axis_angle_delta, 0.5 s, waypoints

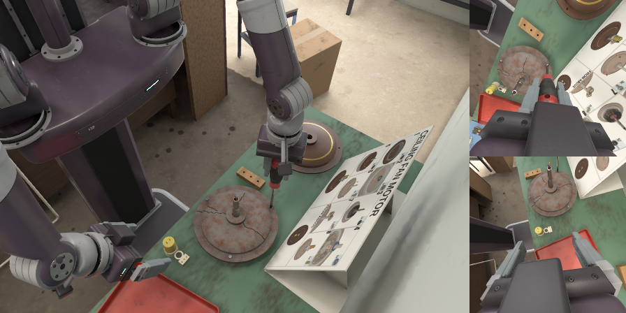R 369 -183 206, 4 58 -82, 100 -7 0, 94. L 463 128 201, 0 0 -100, 91 42 0, 33. Base. Camera 676 -288 865, -38 47 -80, 78 63 0

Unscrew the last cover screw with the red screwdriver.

right position: 0.0 0.0 0.0
left position: 0.0 0.0 0.6; rotation: 0.02 0.04 1.00 3.8; gripper: 2.3
base: 0.0 0.0 0.0
